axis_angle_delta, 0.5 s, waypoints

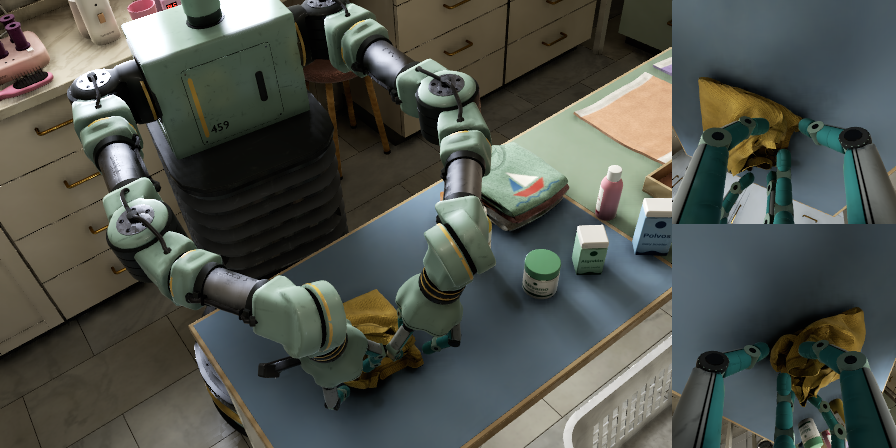R 603 -44 873, -23 21 -95, -70 65 31, 39, tips 0 -28 147, 25 14 146, -24 14 146. L 600 64 868, -22 -21 -95, 62 72 -31, 40, tips 0 28 147, 24 -14 147, -24 -14 147. Base. Camera 1124 -199 1704, -68 23 -70, 43 89 -12

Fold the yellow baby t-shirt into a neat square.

right position: -0.3 -0.1 3.2; rotation: 0.72 -0.68 -0.17 1.5; gripper: 4.0; thumb: 0.0 0.1 0.0; index: 0.0 0.0 0.0; middle: 0.1 0.0 0.0
left position: -0.3 0.0 3.2; rotation: -0.81 -0.57 0.14 1.5; gripper: 4.0; thumb: 0.0 0.0 0.0; index: 0.0 0.0 0.0; middle: 0.0 0.0 0.0
base: 0.0 0.0 0.0
